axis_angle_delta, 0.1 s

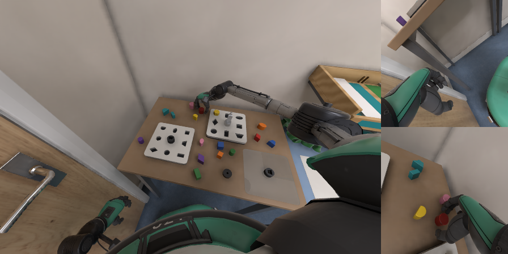R 617 -252 830, 0 0 -100, 91 42 0, 48, tips 15 15 124, 24 78 125, 6 78 126, -9 40 66, -21 39 59. L 245 238 644, 0 1 -100, -88 47 1, 40, tips 15 -19 125, 21 -74 125, 4 -74 125, -12 -75 122, -27 -77 109. Base. Camera 105 -22 1352, 60 -19 -78, -28 -96 2

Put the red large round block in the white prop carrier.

right position: 0.0 0.0 0.0; rotation: -0.48 0.15 -0.86 0.6; gripper: 2.7; thumb: 0.0 1.2 0.0; index: 0.0 -1.2 0.0; middle: 0.0 -1.2 0.0; ring: 0.0 -0.1 0.0; little: 0.0 0.0 0.0
left position: 0.0 0.0 0.0; thumb: 0.1 0.0 -0.1; index: 0.0 0.0 0.0; middle: 0.0 -0.1 0.0; ring: 0.0 0.0 0.0; little: 0.0 0.0 0.0
